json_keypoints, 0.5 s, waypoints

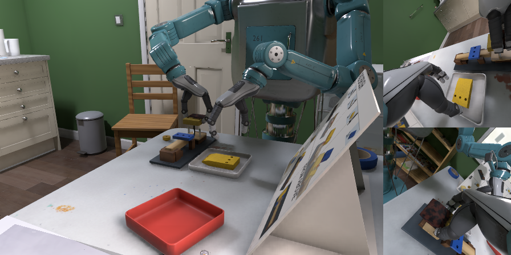R 481 -52 831, 0 0 -100, -27 96 0, 51, tips 15 12 124, 22 78 125, 4 78 125. L 546 125 839, 0 0 -100, -91 42 0, 74, tips 15 -2 124, 21 -91 125, 4 -91 125. Base. Camera 1188 586 1098, -70 -65 -30, -68 73 -2
{"right": {"points": [481.1, -51.7, 951.4, 490.8, -86.3, 831.5, 471.8, -18.2, 831.2], "thumb": [14.6, 12.4, 124.1], "index": [21.5, 77.9, 125.3], "middle": [4.0, 78.4, 124.9]}, "left": {"points": [546.3, 125.5, 958.6, 503.4, 145.1, 838.7, 588.2, 105.4, 838.4], "thumb": [14.9, -2.4, 124.3], "index": [21.3, -91.0, 125.4], "middle": [4.2, -91.0, 125.3]}, "base": [0.0, 0.0, 0.000]}

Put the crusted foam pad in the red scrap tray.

{"right": {"points": [483.8, -74.1, 967.2, 490.5, -101.7, 847.3, 476.6, -47.2, 847.1], "thumb": [15.9, 32.0, 121.6], "index": [21.2, 67.2, 123.9], "middle": [4.1, 71.4, 123.7]}, "left": {"points": [546.2, 125.4, 958.6, 503.3, 145.1, 838.7, 588.3, 105.3, 838.4], "thumb": [14.9, -2.1, 124.3], "index": [21.3, -90.5, 125.4], "middle": [4.2, -90.8, 125.3]}}
